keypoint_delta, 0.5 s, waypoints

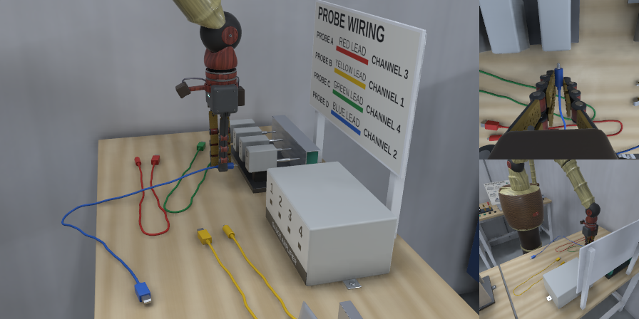R -37 447 1008, 0 100 0, 24 0 -97, 12. Camera 515, 0 40 92, 100 0 0

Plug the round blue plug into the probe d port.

R512499504503501489497501513
